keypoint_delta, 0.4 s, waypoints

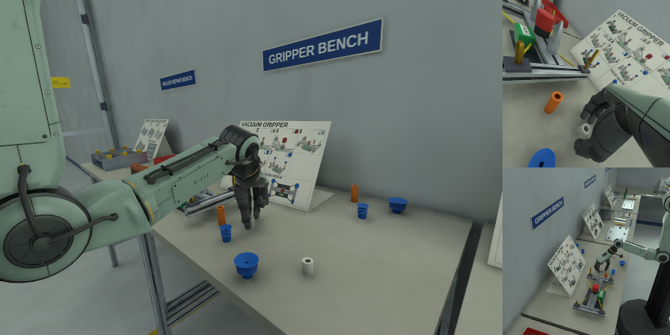R -24 316 633, 0 100 0, 22 0 98, 41, tips 19 25 148, 31 86 150, 8 86 149, -13 48 80. Base. Camera 1193, -2 26 97, 100 7 0

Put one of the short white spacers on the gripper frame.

R500500500502500512497499487t501508500i500492500m500492500r500500500 B500500500
